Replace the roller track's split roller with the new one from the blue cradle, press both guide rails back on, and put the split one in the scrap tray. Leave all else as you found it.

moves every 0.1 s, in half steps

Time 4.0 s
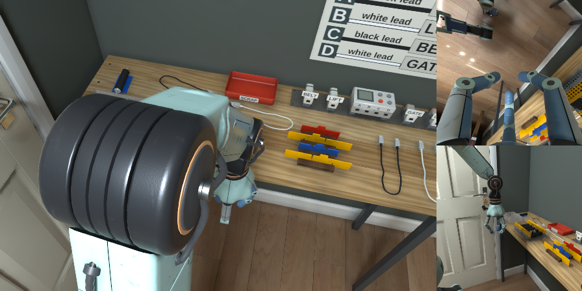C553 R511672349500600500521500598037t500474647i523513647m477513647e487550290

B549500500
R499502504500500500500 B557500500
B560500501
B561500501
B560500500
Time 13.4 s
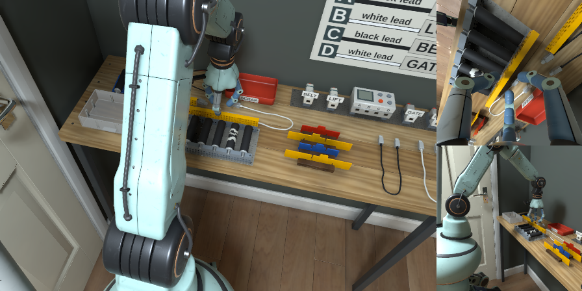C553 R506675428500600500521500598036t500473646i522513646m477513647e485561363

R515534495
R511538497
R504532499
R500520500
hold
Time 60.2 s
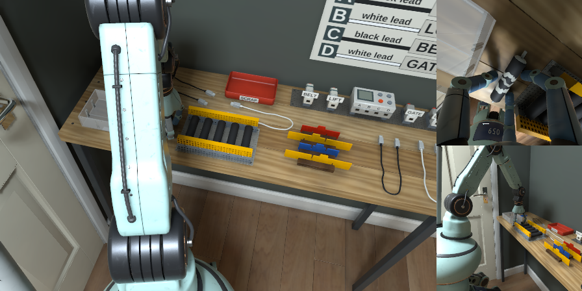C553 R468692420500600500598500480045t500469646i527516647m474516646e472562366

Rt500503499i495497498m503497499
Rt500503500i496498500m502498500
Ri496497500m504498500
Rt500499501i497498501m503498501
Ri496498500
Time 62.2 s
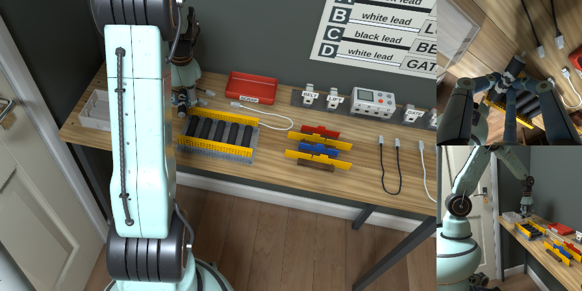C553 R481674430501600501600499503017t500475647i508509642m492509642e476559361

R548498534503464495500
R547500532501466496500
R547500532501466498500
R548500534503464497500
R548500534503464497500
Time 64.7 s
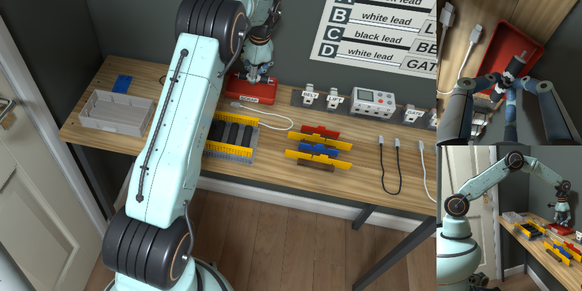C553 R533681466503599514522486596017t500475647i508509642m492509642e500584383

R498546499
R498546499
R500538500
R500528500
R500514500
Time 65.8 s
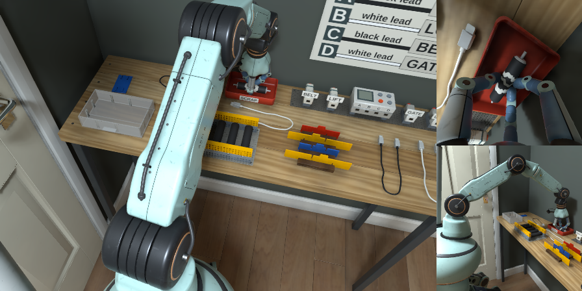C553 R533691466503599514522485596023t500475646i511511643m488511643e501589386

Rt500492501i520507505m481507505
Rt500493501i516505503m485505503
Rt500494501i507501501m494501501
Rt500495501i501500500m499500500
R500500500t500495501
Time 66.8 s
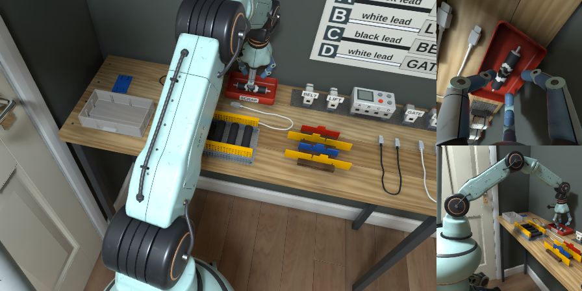C553 R532680465503599514522485596049t500467647i528517647m472517647e500585384

R496426487
R488428468
R484434453
R480448446
R479460444
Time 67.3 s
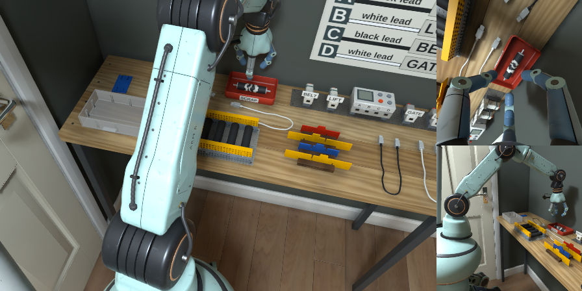C553 R528663454503599515522485596049t500468647i528517647m472517647e495571373

R484470453
R488480466
R495492483
R498498494
hold
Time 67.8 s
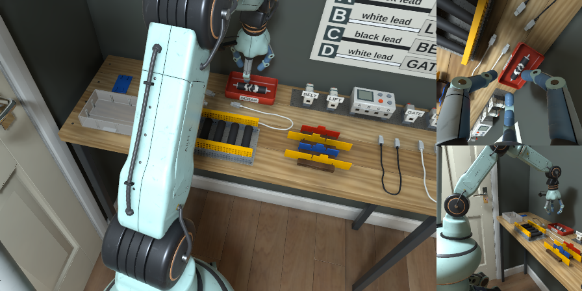C553 R526659448503599514522485596049t500468647i528517647m472517647e492564366

hold
hold
hold
hold
hold
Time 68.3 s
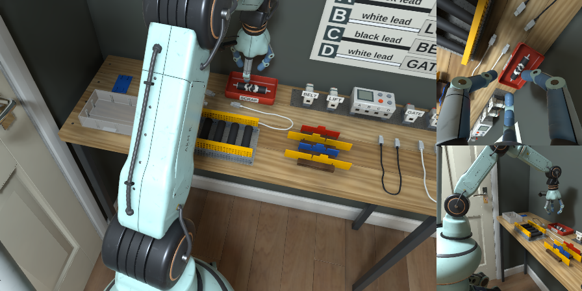C553 R526659448503599514522486596049t500468647i528517647m472517647e492564366

done
